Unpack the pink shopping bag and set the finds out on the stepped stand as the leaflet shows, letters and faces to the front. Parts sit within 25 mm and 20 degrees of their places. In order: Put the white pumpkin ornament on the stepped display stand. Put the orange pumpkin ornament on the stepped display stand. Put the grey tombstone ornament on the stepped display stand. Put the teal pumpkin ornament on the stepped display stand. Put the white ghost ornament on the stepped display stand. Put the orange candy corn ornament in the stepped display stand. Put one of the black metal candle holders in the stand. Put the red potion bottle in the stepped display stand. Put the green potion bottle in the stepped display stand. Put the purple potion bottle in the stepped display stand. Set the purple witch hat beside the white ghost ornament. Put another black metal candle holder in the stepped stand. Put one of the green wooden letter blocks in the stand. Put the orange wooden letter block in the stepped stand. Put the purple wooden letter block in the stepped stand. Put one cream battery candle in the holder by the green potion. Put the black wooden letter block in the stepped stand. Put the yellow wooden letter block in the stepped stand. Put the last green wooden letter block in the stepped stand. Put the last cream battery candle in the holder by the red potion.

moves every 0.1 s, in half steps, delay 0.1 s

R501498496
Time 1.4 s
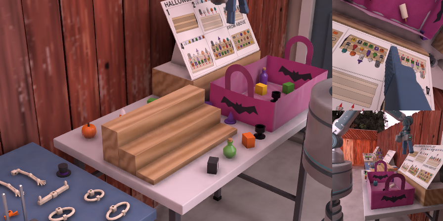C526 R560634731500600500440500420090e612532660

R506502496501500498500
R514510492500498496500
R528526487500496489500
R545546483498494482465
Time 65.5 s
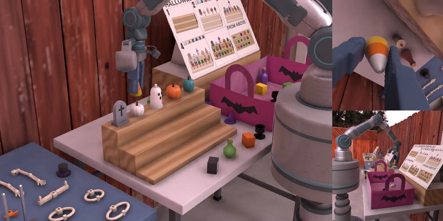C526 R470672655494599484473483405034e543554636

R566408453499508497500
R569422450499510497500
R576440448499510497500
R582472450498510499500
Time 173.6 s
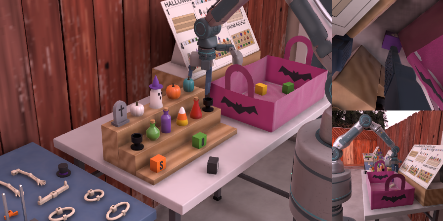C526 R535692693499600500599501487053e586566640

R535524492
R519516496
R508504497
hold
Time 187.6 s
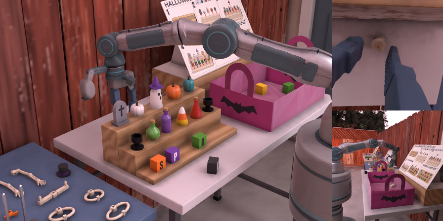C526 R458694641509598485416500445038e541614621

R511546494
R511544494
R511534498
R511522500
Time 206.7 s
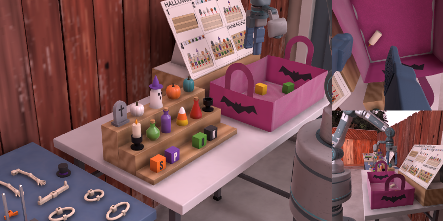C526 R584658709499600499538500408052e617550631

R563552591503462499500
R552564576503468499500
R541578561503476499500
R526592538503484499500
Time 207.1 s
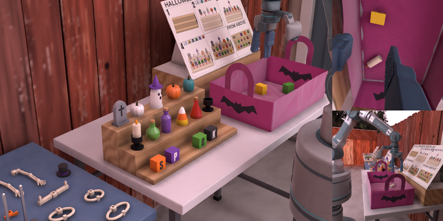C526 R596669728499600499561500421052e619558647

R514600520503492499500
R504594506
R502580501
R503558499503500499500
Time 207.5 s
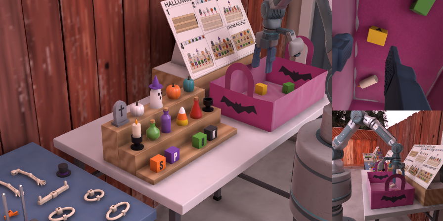C526 R600688733499600499567500426052e618568659

R501538498
R499520497
R500508496
hold
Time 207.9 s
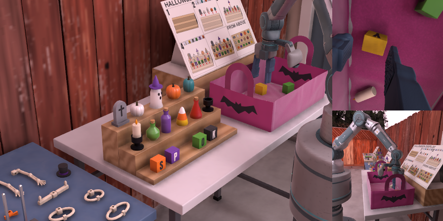C526 R600698734500600500567500426052e617572663

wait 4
R499496497
R500496496
hold
hold
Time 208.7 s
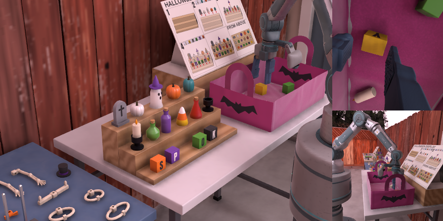C526 R600698733500600500567500426052e617572663

hold
R498506499
R498518499
R501530498
R503536499
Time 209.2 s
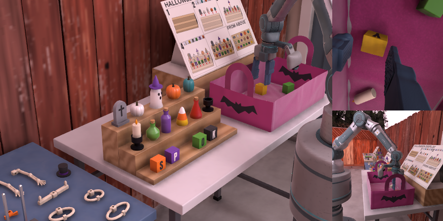C526 R600700733500600500567500426052e616573663

R501536498
R498532499
R496522500
R495514502
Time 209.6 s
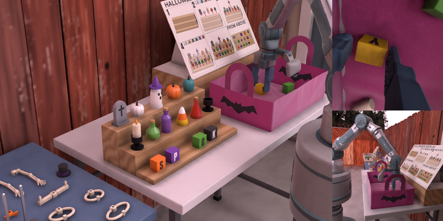C526 R600708734500600500567500426052e616577667

R497506501
hold
hold
R501498498500502500476
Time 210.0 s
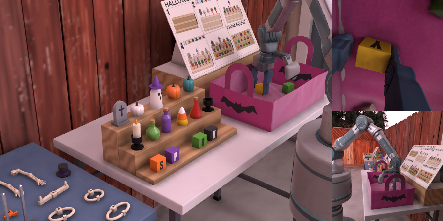C526 R599710734500600500567500426052e615579668

hold
hold
hold
hold
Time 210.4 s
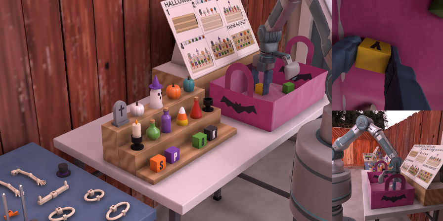C526 R599711734500600500566500425039e615579668

hold
R499494497
R500484496
R501472496
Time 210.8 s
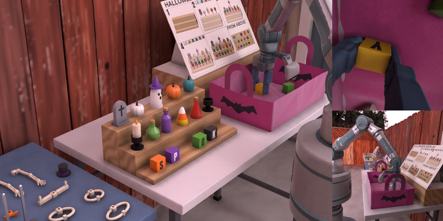C526 R599710734500600500566500425038e615579668

R503454499
R503442499
R498430499
R496428499
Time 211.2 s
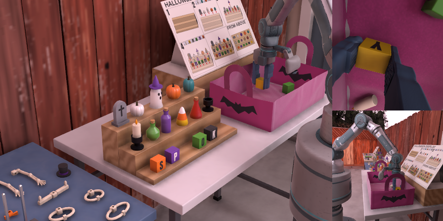C526 R599702734500600500566500425038e616574665

R496438499
R499454497
R501474498
R501488498
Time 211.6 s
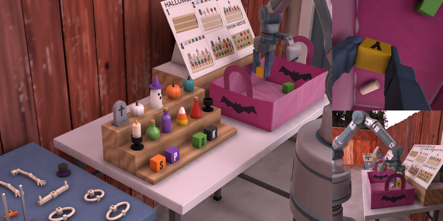C526 R599690734500600500566500425038e617569660

hold
hold
hold
R496490488500504500500
R488480476500508500500
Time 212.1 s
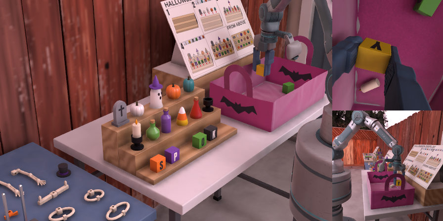C526 R599689734500600500566500425038e617569659

R476462456502516501500
R466450439500526500500
R455436422500534500500
R447430409498538499500
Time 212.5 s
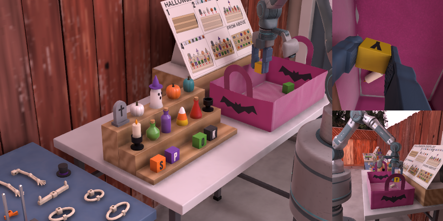C526 R594683727500600501557501418038e616562652

R443422403497542501500
R444420401497542501500
R441420402499542502500
R440422400497542501500
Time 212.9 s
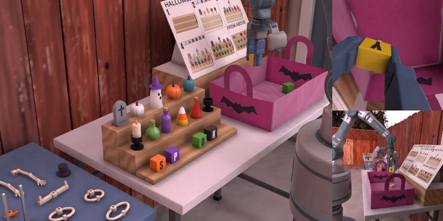C526 R583668708500600501530501405038e615551634

R441424398497544501500
R444428395497544501500
R441440393497546501500
R435454391497546501500
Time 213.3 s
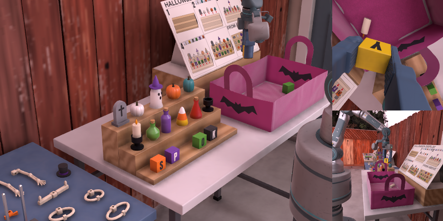C526 R571653687500600501499501400038e617544616

R433474390497548501500
R436490389497548501500
R441514398497544501500
R447536411499538502500
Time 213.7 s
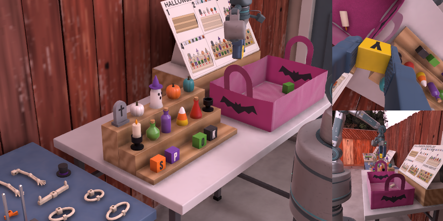C526 R557647665501600501465501406038e618541605

R457570428499530502500
R467596442497524503500
R474616456497518503500
R477624465499514502500
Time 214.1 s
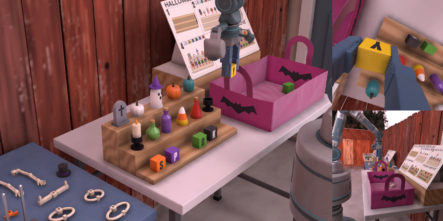C526 R548660649501600500445501417038e612543605

R481624471501512503500
R485616473499512502500
R492600477499510502500
R495582485499508502500
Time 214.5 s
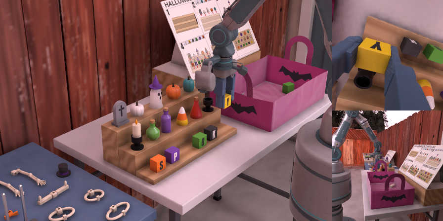C526 R543685643501600500437500423038e597549612

R499558491
R500538496
R499518497502500501500
R500508500
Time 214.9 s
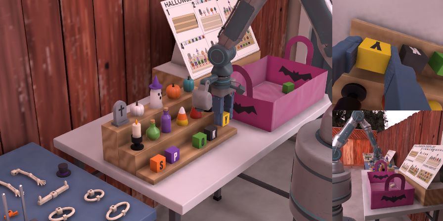C526 R542699641500600499434500425038e587554616

hold
R502500501
hold
hold
hold
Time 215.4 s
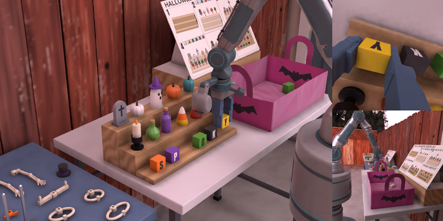C526 R542701641500600500434500425038e586555616

hold
hold
R502498501
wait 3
R500508500
R500518500
R500522500
R500520500
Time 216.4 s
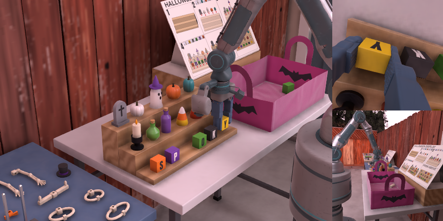C526 R542703641500600500434500425038e585556617

R500514500
R503508499500500500515
R503504499
R503502499
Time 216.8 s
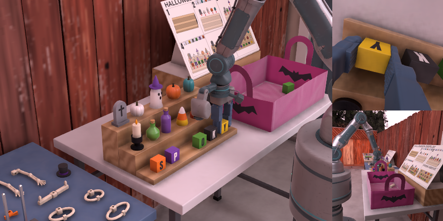C526 R542706641500600500434500425046e582558619

hold
hold
hold
hold
R499486497
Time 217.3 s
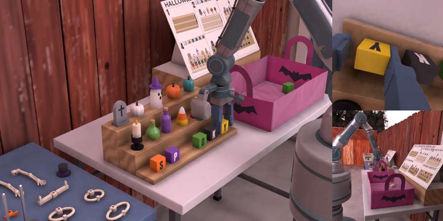C526 R542706641500600500434500425054e582558619

R498468495
R499442497
R502420501500502500500
R506394507500504500500
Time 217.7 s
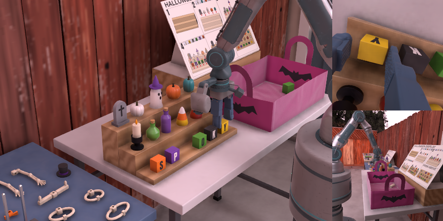C526 R541698641500600500434500425054e586555616

R511376511500506500500
R517368517500508500500
R519370522500512500500
R521374528498514499500
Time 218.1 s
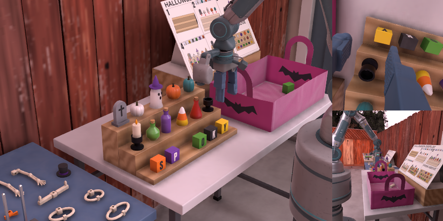C526 R544673643499600501430500428054e603546608

R526382532498516499500
R536404544499522497500
R549430562501530498500
R562464582501540498500
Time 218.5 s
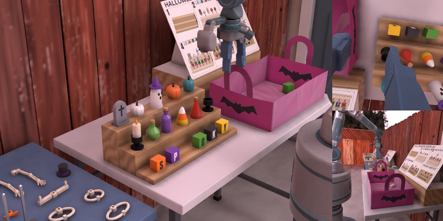C526 R550651651499600500421499439054e617541602

R573486595501548498487
R578502603501550498500
R581508607501552498500
R581516607501554498500
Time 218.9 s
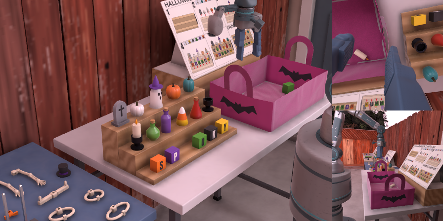C526 R564648671499600500405499468042e620541605

R581520607501554498500
R581522607503552499500
R583522607503552499500
R585524606503552497500
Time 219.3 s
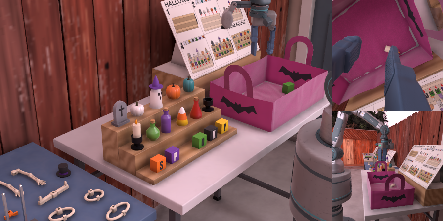C526 R581653693499600499400499506041e619544617

R585526606501554496500
R582528605501552498500
R580526602503552499500
R578524603503552499500
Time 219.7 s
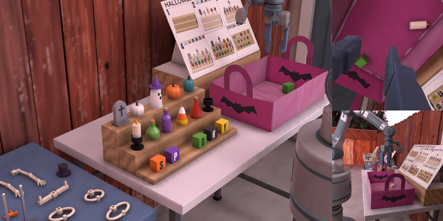C526 R598658715499600499409500542041e621549632

R576526602503552497500
R573536599503550499500
R567546588503544499500
R552566570503534499500
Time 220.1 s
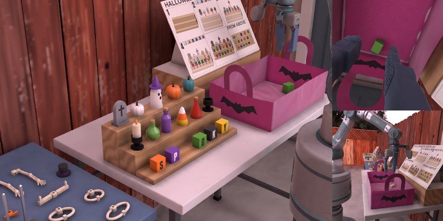C526 R613664736499600499430500572041e625558649

R535586548503522499500
R520602525503512499500
R512608509
R504598500
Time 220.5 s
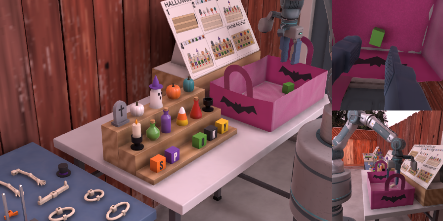C526 R620682745499600499441500581041e628569662

R501578496
R501548498
R501524496
R505508498
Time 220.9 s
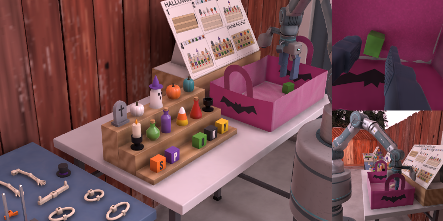C526 R620697745499600500441500581041e627576668

R510500497
R513498499
R511498500
hold
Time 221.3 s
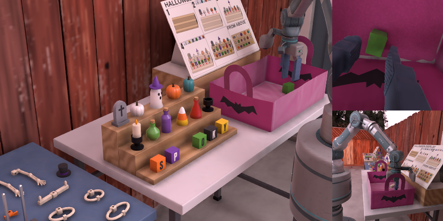C526 R622698745499600500441500581041e628576668

hold
R501496496
hold
hold
hold
